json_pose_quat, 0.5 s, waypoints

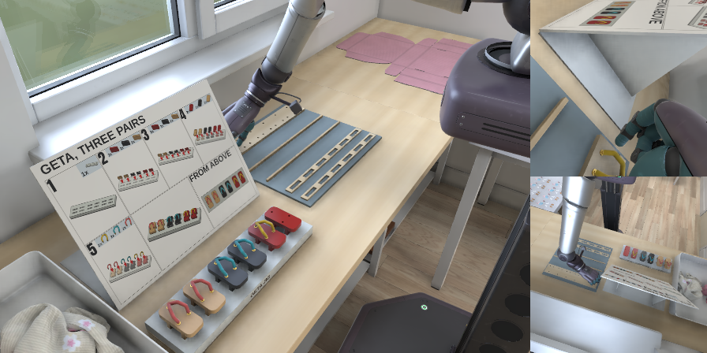R 646 49 40, 34 -1 -94, 10 99 3, 28, tips 15 17 124, 15 77 126, 7 44 74, -9 40 65, -22 39 59. Base. Camera 58 839 703, 41 -67 -61, -85 -52 0
{"arm": {"position": [0.646, 0.049, 0.040], "rotation": [0.174, 0.054, 0.983, 0.005], "gripper": 0.028, "thumb": [0.015, 0.017, 0.124], "index": [0.015, 0.077, 0.126], "middle": [0.007, 0.044, 0.074], "ring": [-0.009, 0.040, 0.065], "little": [-0.022, 0.039, 0.059]}, "base": [0.000, 0.000, 0.000]}

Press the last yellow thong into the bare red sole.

{"arm": {"position": [0.646, 0.049, 0.035], "rotation": [0.175, 0.050, 0.983, 0.006], "gripper": 0.021, "thumb": [0.015, 0.022, 0.124], "index": [0.015, 0.072, 0.126], "ring": [-0.010, 0.040, 0.065], "little": [-0.021, 0.039, 0.059]}}
